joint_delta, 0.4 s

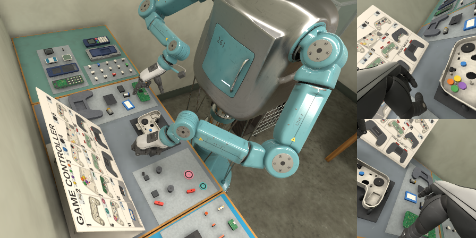R joints 41 42 -83 133 5 -102 100, 329 -161 69, 0 1 -100, 95 -31 0, 72, tips 15 -12 123, 15 105 124, 6 44 74. L joints 31 27 -51 102 25 -64 24, 459 90 39, -1 0 -100, -87 49 1, 7, tips 17 -31 106, 18 -63 108, 6 -43 74. Torso joints 409. Base. Camera 687 462 756, -44 -49 -76, -84 52 15

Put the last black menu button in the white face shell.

Rt500500500i500500500m500500500 L453436567482287376745499t500501500i500500500m500500500 B500500500
